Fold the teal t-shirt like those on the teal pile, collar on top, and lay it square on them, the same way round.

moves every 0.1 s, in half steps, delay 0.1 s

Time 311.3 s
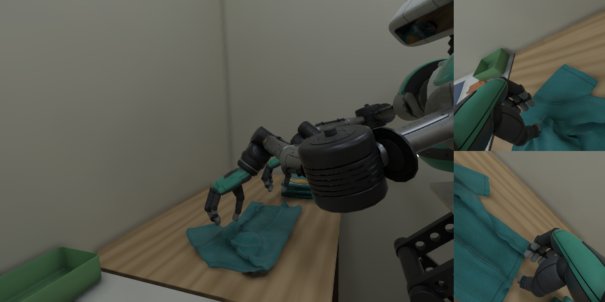C508 R543567485496600501404496529030t514524624i521570625m504570625r487570622l472572609e642513522 L499566423497600500600503506030t515476624i521431626m504431626r487430622l472429610e540518339

L500498500
hold
hold
R503502500
hold
hold
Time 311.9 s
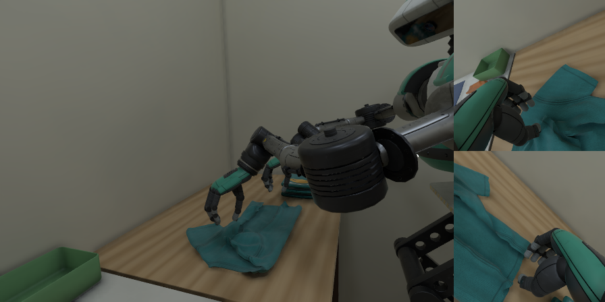C508 R543568485496600501404496529030t514524624i521570625m504570625r487570622l472572609e642513522 L498566423497600500600503507030t515476624i521431626m504431626r487430622l472429610e539518339

hold
R496500501 L496498505500508500500
R491500501502502499500 L491498511500514500500
R490500503 L486498515500518500500
R488500504499502498500 L485498516500522500500
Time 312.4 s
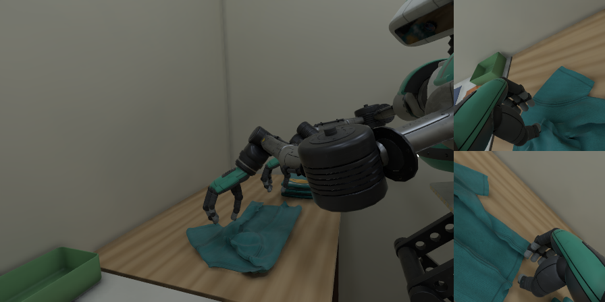C508 R542568486497600502405497530030t514524624i521570625m504570625r487570622l472572609e640513522 L497565425498600500600502498030t515476624i521431626m504431626r487430622l472429610e539517340

R488500504 L484498519500524500500
R488500504500502500500 L482498520499524498500
R487500502500502500500 L481498521500526497500e495490504
R485500503500502497500 L481498521502528499500e495488504
R484502505500502497500 L479498522500530500500
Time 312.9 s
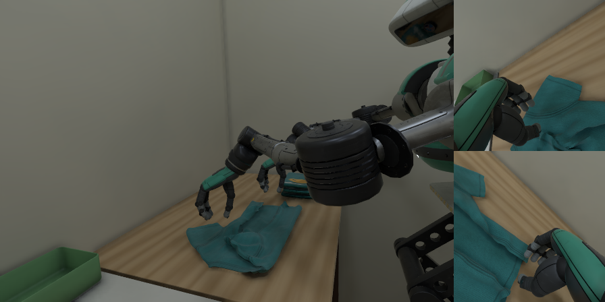C508 R538568487499600501405499531030t514524624i521570625m504570625r487570622l472572609e637514521 L492565430499600499596501474030t515476624i521431626m504431626r487430622l472429610e538515341

R484502505499504498500 L479498525499532498500
R485502503 L478500524500532497500
R485502503500504500500 L478500524502534499500
R485502503 L479502525499536498500
R485504503500502497500 L479504525499536498500
